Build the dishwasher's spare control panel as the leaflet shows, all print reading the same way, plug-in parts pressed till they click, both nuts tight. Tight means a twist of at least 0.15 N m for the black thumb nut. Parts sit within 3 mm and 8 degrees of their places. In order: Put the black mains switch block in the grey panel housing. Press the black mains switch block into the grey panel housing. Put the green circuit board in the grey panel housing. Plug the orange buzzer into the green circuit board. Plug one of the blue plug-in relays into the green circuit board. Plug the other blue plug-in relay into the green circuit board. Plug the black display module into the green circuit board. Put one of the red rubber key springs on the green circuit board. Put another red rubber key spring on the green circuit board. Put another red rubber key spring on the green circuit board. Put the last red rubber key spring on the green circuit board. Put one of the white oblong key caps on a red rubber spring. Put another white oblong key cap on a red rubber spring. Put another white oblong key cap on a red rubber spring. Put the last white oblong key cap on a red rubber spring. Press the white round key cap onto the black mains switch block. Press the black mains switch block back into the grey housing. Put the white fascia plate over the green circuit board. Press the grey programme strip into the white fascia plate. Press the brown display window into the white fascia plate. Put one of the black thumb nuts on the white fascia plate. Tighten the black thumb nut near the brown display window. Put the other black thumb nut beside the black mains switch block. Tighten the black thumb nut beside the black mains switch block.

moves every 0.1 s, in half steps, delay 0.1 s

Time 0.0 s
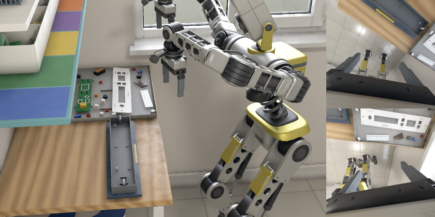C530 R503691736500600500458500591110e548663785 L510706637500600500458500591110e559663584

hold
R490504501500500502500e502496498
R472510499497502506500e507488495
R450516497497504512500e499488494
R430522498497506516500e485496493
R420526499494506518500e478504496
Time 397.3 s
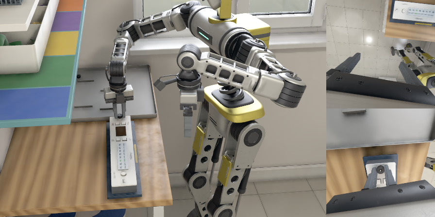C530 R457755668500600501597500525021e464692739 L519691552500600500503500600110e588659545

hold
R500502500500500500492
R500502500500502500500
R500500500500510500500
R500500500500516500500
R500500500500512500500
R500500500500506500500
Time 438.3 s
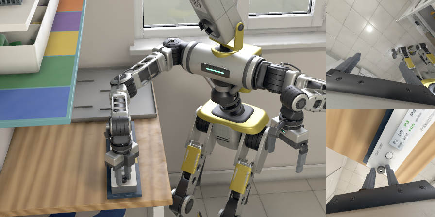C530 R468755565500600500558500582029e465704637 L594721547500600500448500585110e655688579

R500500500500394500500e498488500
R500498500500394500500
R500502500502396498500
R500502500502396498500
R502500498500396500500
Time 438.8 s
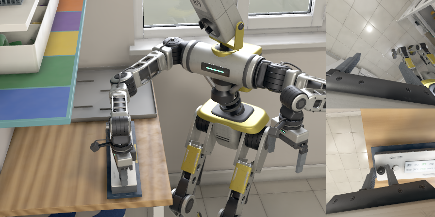C530 R468755565500600501464499593029e465703637 L594721547500600500448500585110e655687579

R500500500498396500500
R500500500500394500500e498492498
R500500500502394500500e500490498
R500498498500396500500e500494498
R500498500500396498500e500496498
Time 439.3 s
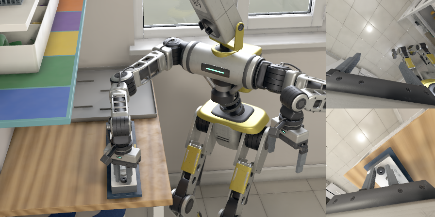C530 R468755565500600501401500512029e465701636 L594721547500600500448500585110e655688579

R500500500500396498500e500496500
R502502500500396500500
R500500500500394500500
R498498502500394500500
R500500500500396500500
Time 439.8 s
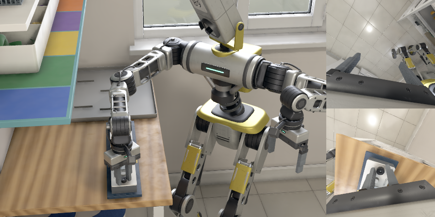C530 R468755565500600501428500430029e465701637 L594721547500600500448500585110e655688579

R500500500500396500500
R502500500500396500500e498492498
R500502500500396500500
R500500500500394500500
R500500500500394500500
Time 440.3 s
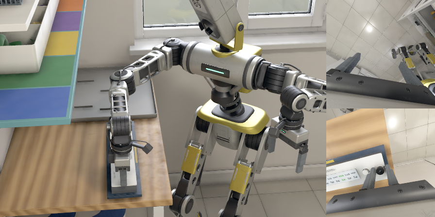C530 R468755565500600500528500404029e465700637 L594721547500600500448500585110e655688579

R500500500500396500500
R500502500502396498500
R500502500502396498500e502492500
R502500500500402500500
R500498500498438500500
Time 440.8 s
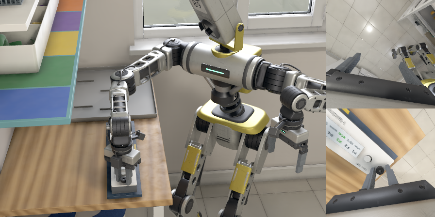C530 R468755565500600501595501468029e465700636 L594721547500600501448500585110e655689579

R500500500500478500500
hold
hold
R500500500500500500496
hold
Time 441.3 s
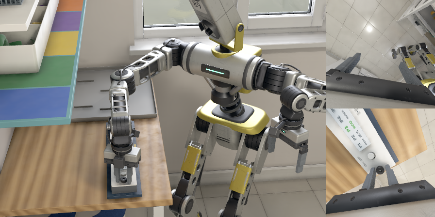C530 R468755565500600501598501478025e465700636 L594721547500600500448500585110e655689579

R500500500500500500496
hold
R502500500500500500496
hold
R502500500500500500496
hold
R502500500500504500500
R502500500500516500500
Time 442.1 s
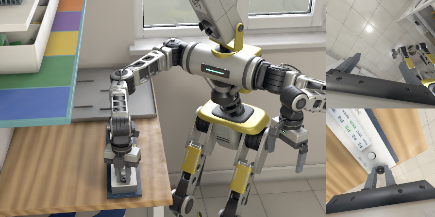C530 R468755565499600501597501477021e465700637 L594721547500600500448500585110e655689579

R502502500500534500500
R502502500500564500500
R502502500500590500500
R502502500500602500500
R502502500500606500500e500498502
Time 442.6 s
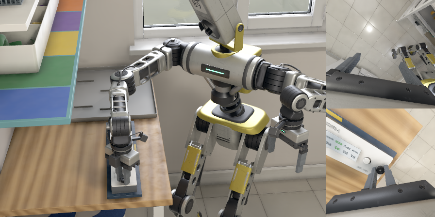C530 R468755565499600501571501430021e465700637 L594721547500600500448500585110e655689579

R502502500500606500500
R502502500500604500500
R502502498500604502500
R502502498500606502500
R502502496498606500500e500500500
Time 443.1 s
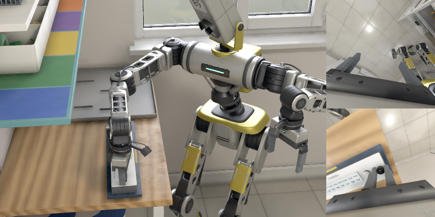C530 R468755565499600501482501402021e465701637 L594721547500600500448500585110e655688579

R502502496498604500500e500498500
R502502496498604500500
R500502496498606500500
R500500496498606500500
R500500496498606502500
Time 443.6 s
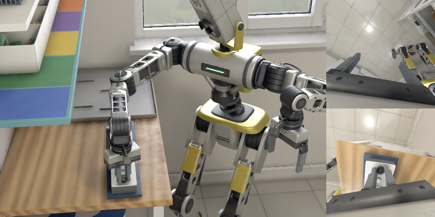C530 R468755565500600501405501469021e465702637 L594721547500600500448500585110e655688579

R500500496500606502500e502496498
R500500496498604500500
R500498496498604502500
R500498496498606502500
R500498496498606500500
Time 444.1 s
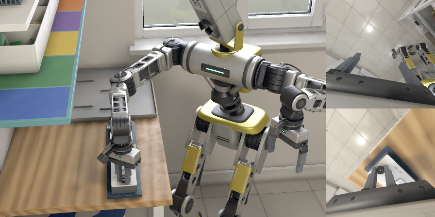C530 R468755565500600501421499562021e465703637 L594721547500600500448500585110e655688579

R500500498498606500500e498500500
R500500498500606502500e502498500
R500500498500604502500e502502500
R500500498498604500500e500504500
R500500498498604500500e500504500
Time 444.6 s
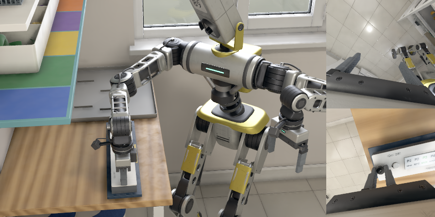C530 R468755565500600501508499600021e465703637 L594721547500600500448500585110e655688579

R500500498498604500500e498502500
R500500498500604502500
R500500498500604502500
R498500498500598500500
R500500498498562500500
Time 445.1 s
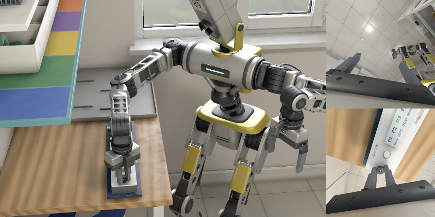C530 R468755565500600501582500558021e466704636 L594721547500600500448500585110e655688579

hold
hold
R500500498500500500500
hold
hold
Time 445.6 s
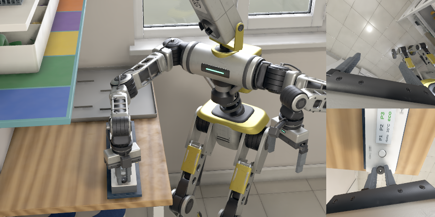C530 R468755565500600501591500542021e466705636 L594721547500600500448500585110e655688579

R500500498500498500514
R500500498500498500508
hold
hold
R498500502500498500500
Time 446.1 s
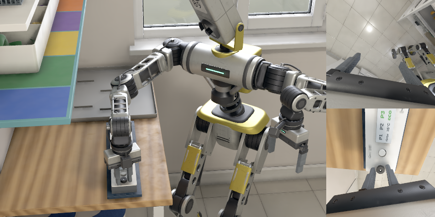C530 R468755565500600501591500542029e466705636 L594721547500600500448500585110e655688579

R498498502500484500500
R498498502500466500500
R500498502500436500500
R500500500500410500500e498492502
R500500500500398500500e498490500
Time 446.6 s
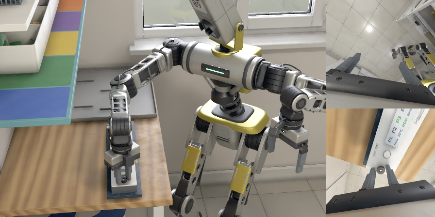C530 R468755565500600500563500578029e465704637 L594721547500600500448500585110e655688579

R500500500500396498500e498492500
R500500498500396498500
R500500498500396500500
R502500500500396500500
R502500502500396500500
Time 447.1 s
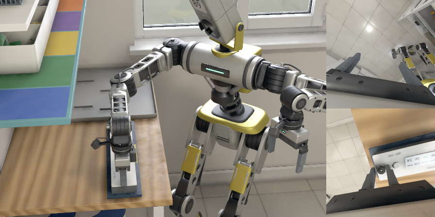C530 R468755565500600500480500598029e465703637 L594721547500600500448500585110e655688579

R500500502500396500500
R498500500502396500500e502492498
R500500500502396498500e502490498
R500500498500396498500e500492498
R498500500500396500500
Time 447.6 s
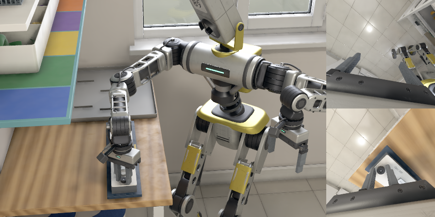C530 R468755565500600501404500529029e465702637 L594722547500600500448500585110e655688579

R500498500500396500500
R502500500500396500500
R500502500500396500500
R500500500500396500500
R500498500500396498500e500492500
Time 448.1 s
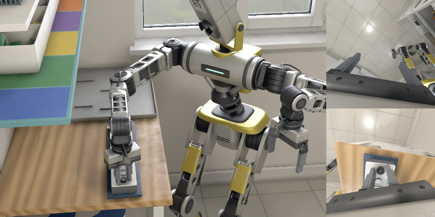C530 R468755565500600501417500444029e465702637 L594721547500600500448500585110e655688579

R500500500500396498500e500490498
R500500500500396500500
R500502500500396500500
R500498500500396500500
R500500500500396500500
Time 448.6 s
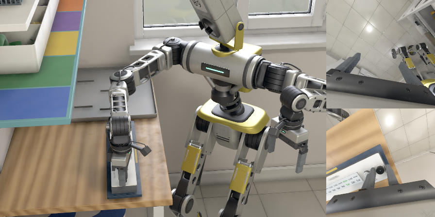C530 R468755565500600501509501400029e465701637 L594721547500600500448500585110e655688579

R500500500500396500500
R500500500500396500500e498492500
R500500500500396500500
R498500500500396500500
R500500500500404498500
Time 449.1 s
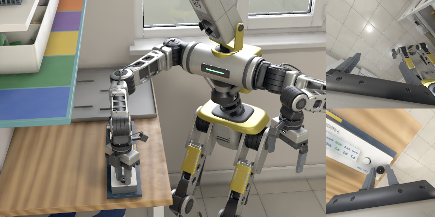C530 R468755565499600501583501444029e465700637 L594721547500600500448500585110e655688579

R500500500500440500500
R500500500500478500500
R500500500
hold
R502500500500500500496
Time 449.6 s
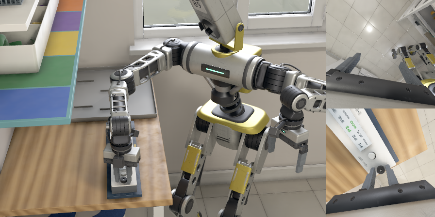C530 R468755565500600501597500478029e465700637 L594721547500600500448500585110e655688579

hold
R500500500500500500496
hold
R500500500500500500496
hold
R500500500500500500496
hold
R500500500500504500500
R500502500500516500500
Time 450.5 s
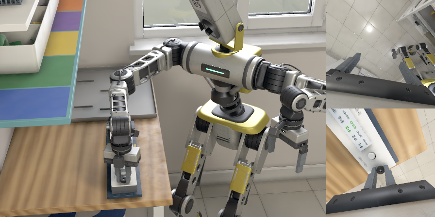C530 R468755565500600501597500478021e465700637 L594721547500600500448500585110e655688579

R500502500500534500500
R500502500500564500500
R500502502500590500500e498498502
R500502500500602502500e500496502
R500502500500604502500
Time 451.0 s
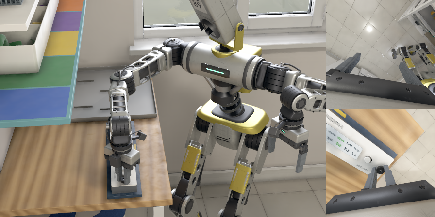C530 R468755565500600500577500437021e464700637 L594721547500600500448500585110e655688579

R500502500500604500500
R500504500500604500500
R500502500500604500500e500500498
R500502500500604500500e500498498
R500502500500604500500
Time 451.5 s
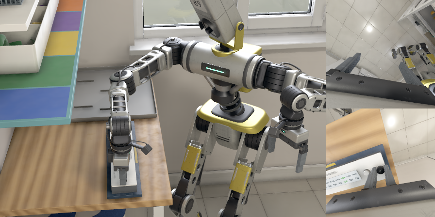C530 R468755565500600501481501402021e465701637 L594721547500600500448500585110e655688579

R500502500500604500500
R500502500500604500500
R500502498500604502500e502500498
R502502498500604502500e502498496
R502502498500604500500e500500500
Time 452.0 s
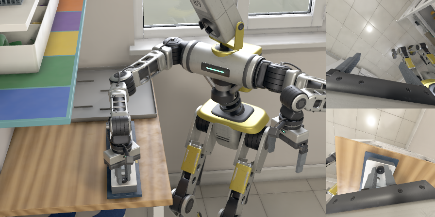C530 R468755565500600501412500452021e465701637 L594721547500600500448500585110e655687579

R500502498500604500500
R500502498500604500500
R500502498498604500500
R500502498498604502500
R500500498500604502500e502500500
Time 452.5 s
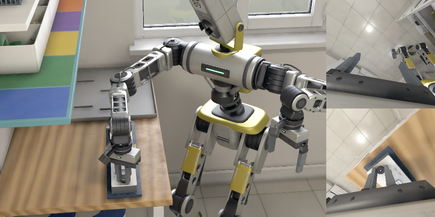C530 R468755565500600501411500546021e465702637 L594721547500600500448500585110e655688579

R498500498500604500500e502498500
R498500498498604500500
R498500500498606502500
R496500500500606502500
R498502500500604500500e500500500
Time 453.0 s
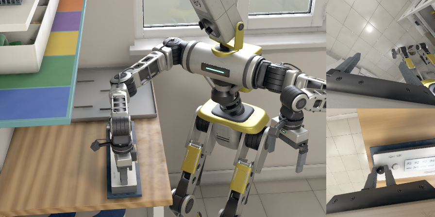C530 R468755565500600501498499600021e465704637 L594721547500600500448500585110e655688579

R498502498500604500500
R498502498500604502500
R498502498500604502500
R498502498500598502500
R498502500498562502500
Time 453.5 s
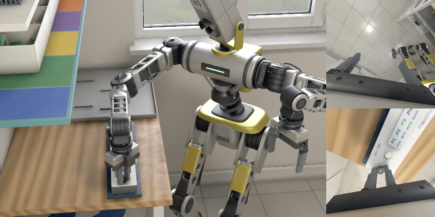C530 R468755565500600501582499558021e466705636 L594721547500600500448500585110e655688579

hold
R498502500500502500500
hold
hold
R498502500500500500515
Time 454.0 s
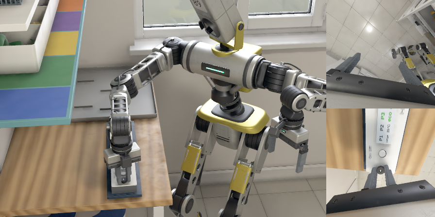C530 R468755565500600500591500542021e466705637 L594721547500600500448500585110e655688579

R498502500500500500508
hold
hold
R500498498500498500500
R500498498500484500500
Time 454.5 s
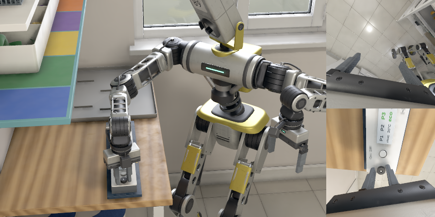C530 R468756565500600501591500542029e466705637 L594721547500600500448500585110e655688579

R502496500500466500500e496490500
R502498500500436500500e496490502
R500498500500410500500e498494502
R500498500500398498500e498494500
R500500500500396498500e500498500
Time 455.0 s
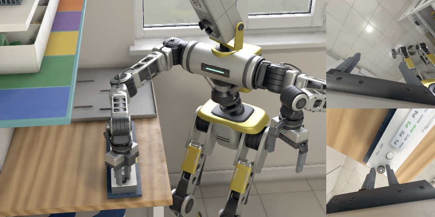C530 R468755565500600500555500584029e465704637 L594721547500600500448500585110e655688579

R500500500500396500500e498496500
R502500500500396500500
R500502500500396500500
R500500500500396500500
R500502500502396500500
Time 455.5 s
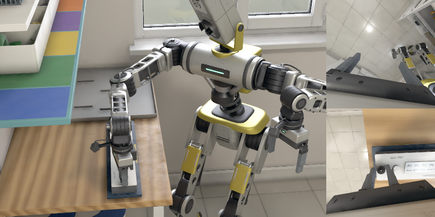C530 R468755565500600500452500588029e465703637 L594721547500600500448500585110e655688579

R500500500502396500500
R502500498500396498500e500490498
R500500500500396498500
R500500500500396500500
R502500500500396500500
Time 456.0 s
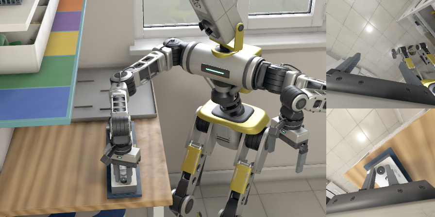C530 R468755565500600501402500519029e465702637 L594721547500600500448500585110e655688579

R500500500500396500500
R498500500500396500500
R500500502500396500500e498492498
R500500502500396500500e496490502
R500500500500396500500
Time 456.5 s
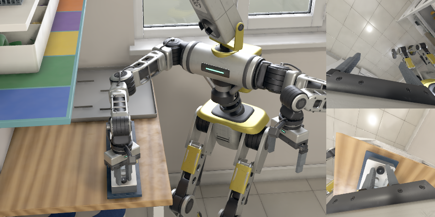C530 R468755565500600500429500429029e465701637 L594721547500600500448500585110e655688579

R500502500502396500500
R500498500500396498500
R500500500500396498500
R500500500500396500500
R500500498500396500500e502492498
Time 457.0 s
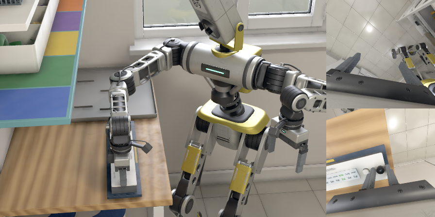C530 R468755565500600501529501404029e465701637 L594721547500600500448500585110e655688579

R500500500500396500500e500490498
R500500500500396500500
R500502500500396500500
R500500500500404500500
R500500500500440500500
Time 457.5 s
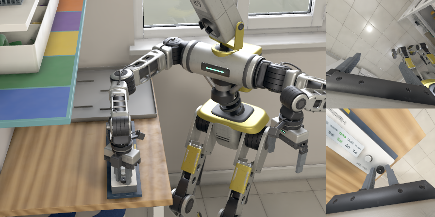C530 R468755565499600501592501460029e465700637 L594721547500600500448500585110e655688579

R500500500500478500500
hold
hold
R500500500500500500471
hold
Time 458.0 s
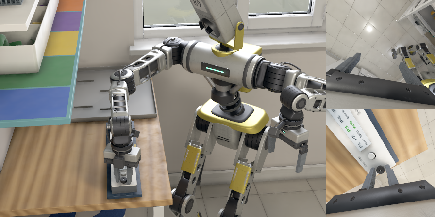C530 R468755565499600500597501478028e465700637 L594721547500600500448500585110e655688579

hold
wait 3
R500500500500504498500
R500500500500516500500
R500502500500534500500
R500502500500564500500
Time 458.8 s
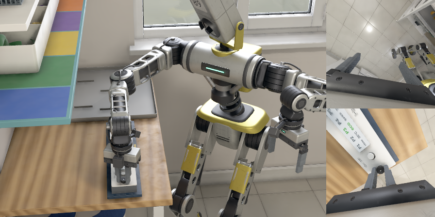C530 R468755565500600500595500470020e465700637 L594721547500600500448500585110e655688579

R500502500500590500500e498494500
R500502500500602500500e498496500
R500502500500606500500e500502500
R500502500500606502500
R500500498500606502500
